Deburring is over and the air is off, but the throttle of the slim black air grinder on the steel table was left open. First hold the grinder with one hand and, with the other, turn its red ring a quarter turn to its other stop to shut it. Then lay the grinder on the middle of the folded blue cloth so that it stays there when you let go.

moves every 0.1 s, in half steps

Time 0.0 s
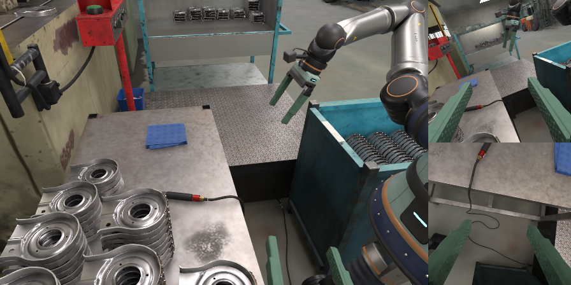C536 R547607437457590499476489596080e637549471 L535591315503507600598521496080e593625253

R500500500500500500466
R494506499498500504500
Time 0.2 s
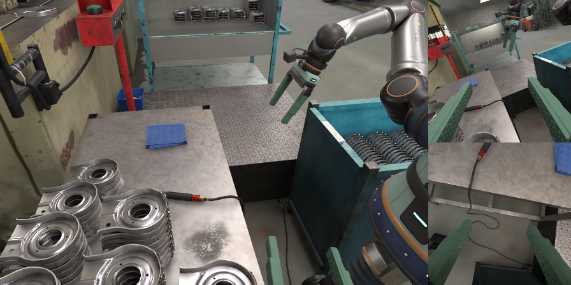C536 R547608437456590499476489596075e637549471 L535592315503507600598521496080e593625253

R483514499495498506500
R464528496492496512500
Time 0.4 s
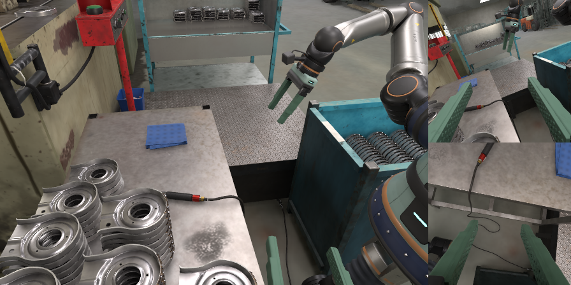C536 R544610437454588497475490596057e637550472 L535592315503507600598521496080e593625253

R444544496488494521500
R429554495484494525500
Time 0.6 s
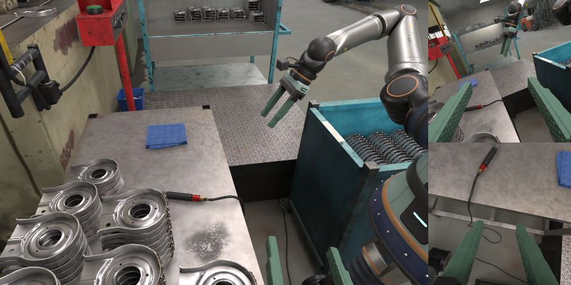C536 R538615436446584491473493596046e634552473 L535592315503507600598521496080e593625253

R423558495482494529500
R423560495482494529500
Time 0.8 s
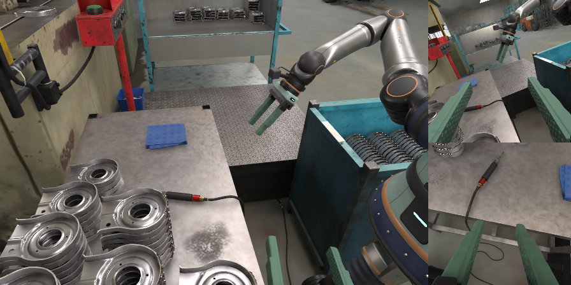C536 R529622435439577484471497596046e630555475 L535592315503507600598521496080e593625253

R425558496481494531500
R423558495482494529500
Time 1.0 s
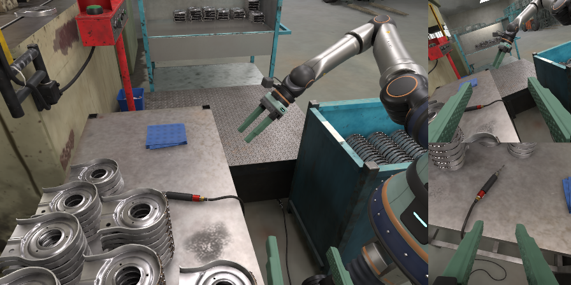C536 R521629434431569477469501595046e625560478 L535591315503507600598521496080e593625253

R424556488484498524500
R427550477491506514500
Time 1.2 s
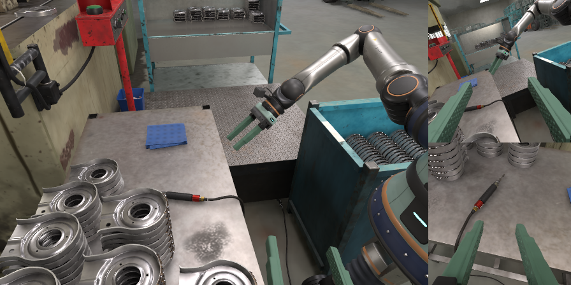C536 R514635432427562473468503595046e618567480 L535591315503507600598521496080e593625253

R428544466496516505500
R426536456499524497500
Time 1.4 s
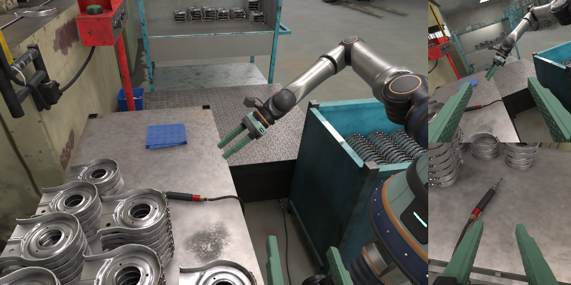C536 R505640428425562478475504597046e609576480 L535591315503507600598521496080e593625253

R428532451503530493500
R429530449505532489500
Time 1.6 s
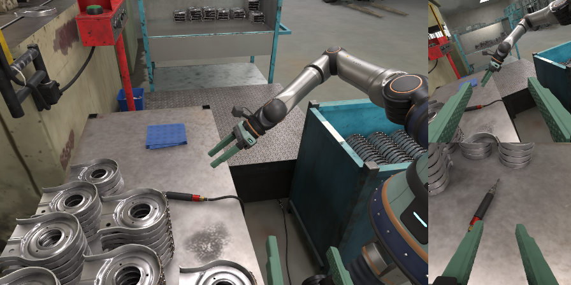C536 R498643422425564487486504599046e597583478 L535591315503508600598521496080e593625253

R429528449505532489500
R433530449503530488500
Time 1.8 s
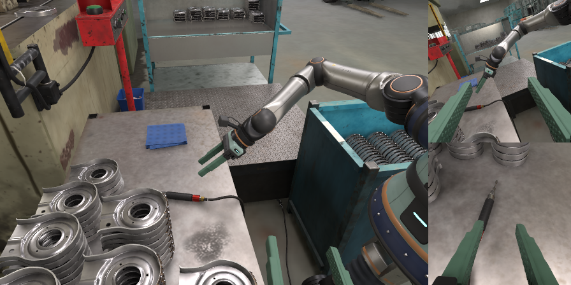C536 R490647416426568497498502600046e584590473 L535592315503508600598521496080e593625253

R437528450503528488500e403540430
R449522458504522491500e421526434
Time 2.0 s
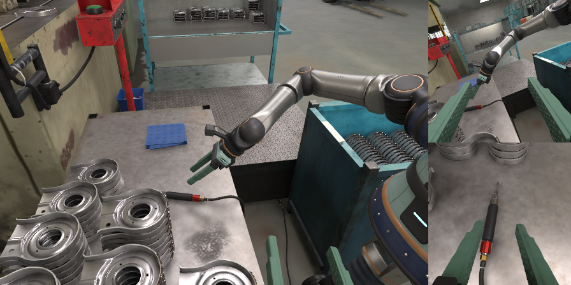C536 R483650411429571505508501600046e573594465 L535591315503507600598521496080e593625253

R465514470503516495500
R484508486
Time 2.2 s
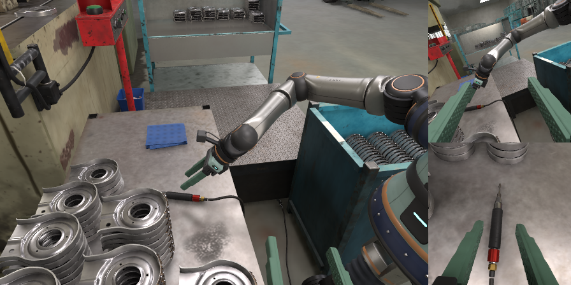C536 R480651408431572509513500599046e567596460 L535592315503507600598521496080e593625253

R494502495500502500500
hold
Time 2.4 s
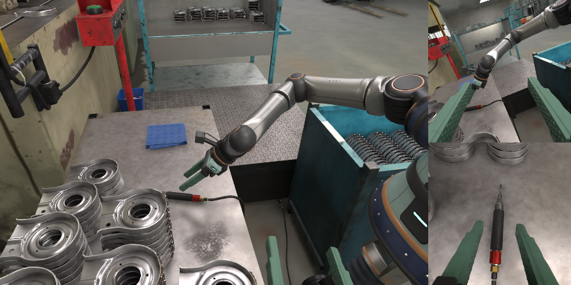C536 R480651408431572509513500599046e566597458 L535592315503507600598521496080e593625253

hold
R496508500
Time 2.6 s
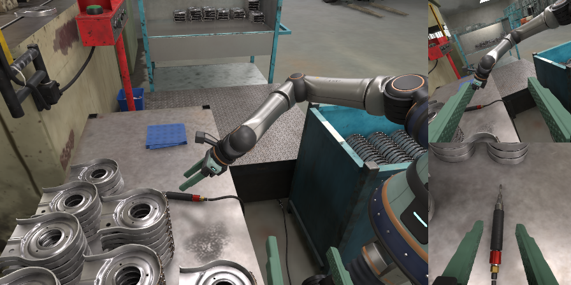C536 R480651408431572509513500599046e566597458 L535592315503507600598521496080e593625253

R490520502
R484536501
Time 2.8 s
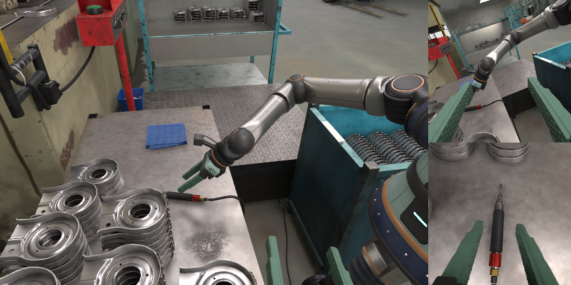C536 R478654408431572509513500599046e566598458 L535592315503507600598521496080e593625253

R479546501
R479548501
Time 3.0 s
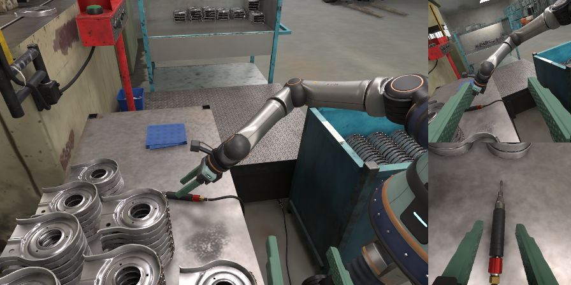C536 R476660408431572509513500599046e565600456 L535592315503507600598521496080e593625253

R484542501
R491534500
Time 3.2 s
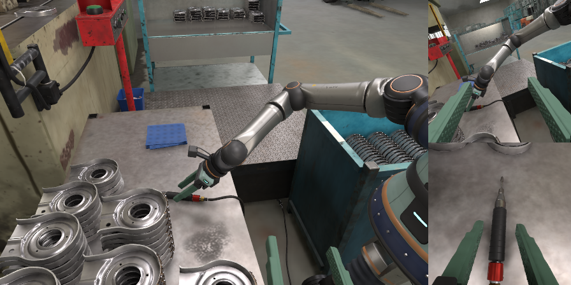C536 R475664409431572509513500599046e564602454 L535591315503507600598521496080e593625253

R496520500
R500512500
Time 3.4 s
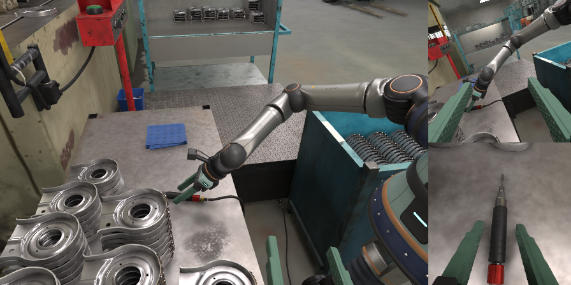C536 R474666408431572509513500599046e564603453 L535591315503507600598521496080e593625253

R502506501
hold
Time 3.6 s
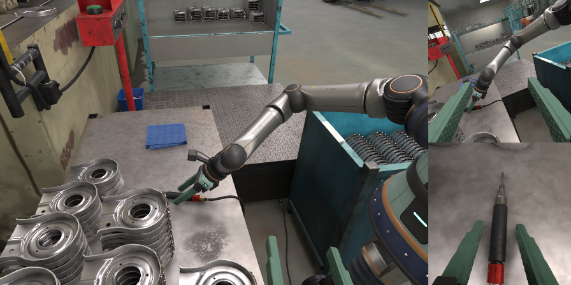C536 R474666409431572509513500599046e564603453 L535591315503507600598521496080e593625253

R499500502
R500500500500500500460
R500500500500500500460
